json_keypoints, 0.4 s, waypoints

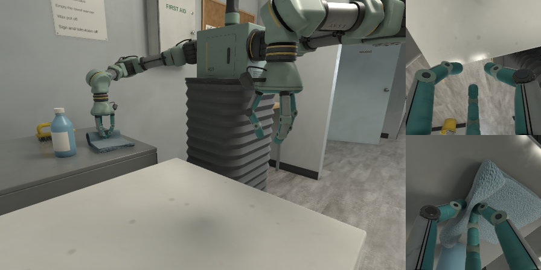R 471 -341 42, 0 5 -100, 1 100 5, 4, tips 0 -21 147, 4 1 148, -5 2 149. L 420 419 180, 0 0 -100, 26 -97 0, 40, tips 0 28 147, 24 -14 146, -24 -14 147. Camera 868 627 302, -70 -66 -26, -69 73 1
{"right": {"points": [470.8, -347.6, 162.0, 470.5, -353.5, 41.5, 470.6, -329.2, 42.8], "thumb": [0.0, -20.9, 147.5], "index": [4.5, 1.4, 148.3], "middle": [-4.7, 1.8, 148.6]}, "left": {"points": [419.8, 418.7, 300.0, 427.6, 389.9, 180.0, 412.0, 447.8, 180.0], "thumb": [0.0, 28.1, 146.7], "index": [24.2, -13.9, 146.5], "middle": [-24.1, -14.2, 146.9]}}

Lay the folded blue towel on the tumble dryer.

{"right": {"points": [470.0, -358.5, 154.0, 469.8, -385.1, 32.7, 470.3, -320.7, 35.7], "thumb": [0.0, 11.0, 127.6], "index": [-33.6, -19.7, 109.2], "middle": [34.3, -19.2, 108.6]}, "left": {"points": [420.1, 419.1, 299.8, 427.8, 390.3, 179.8, 412.4, 448.0, 179.8], "thumb": [0.0, 28.5, 146.8], "index": [24.0, -13.8, 146.5], "middle": [-24.4, -14.2, 146.9]}}
